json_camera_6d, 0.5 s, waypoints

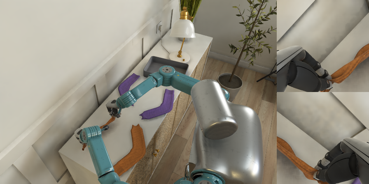R -145 134 1251, -1 70 72, -79 -44 42, 0, tips 16 40 125, 22 52 126, 7 51 126. L -280 264 1123, -1 69 72, 81 43 -40, 0, tips 15 -38 126, 21 -49 125, 5 -49 125. Base. Camera 1063, 0 -70 -72
{"right": {"position": [-0.145, 0.134, 1.251], "rotation": [-0.612, 0.564, -0.555, -0.791, -0.444, 0.421], "gripper": 0.000, "thumb": [0.016, 0.040, 0.125], "index": [0.022, 0.052, 0.126], "middle": [0.007, 0.051, 0.126]}, "left": {"position": [-0.280, 0.264, 1.123], "rotation": [0.585, -0.584, 0.563, 0.811, 0.429, -0.399], "gripper": 0.000, "thumb": [0.015, -0.038, 0.126], "index": [0.021, -0.049, 0.125], "middle": [0.005, -0.049, 0.125]}, "base": [0.000, 0.000, 0.000]}

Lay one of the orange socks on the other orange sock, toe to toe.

{"right": {"position": [-0.131, 0.110, 1.218], "rotation": [-0.590, 0.581, -0.560, -0.807, -0.421, 0.413], "gripper": 0.000, "thumb": [0.020, 0.080, 0.103], "index": [0.018, 0.024, 0.111], "middle": [0.005, 0.037, 0.117]}, "left": {"position": [-0.262, 0.243, 1.087], "rotation": [0.585, -0.583, 0.564, 0.811, 0.420, -0.408], "gripper": 0.000, "thumb": [0.020, -0.081, 0.103], "index": [0.018, -0.023, 0.111], "middle": [0.005, -0.037, 0.118]}, "base": [0.000, -0.001, -0.001]}
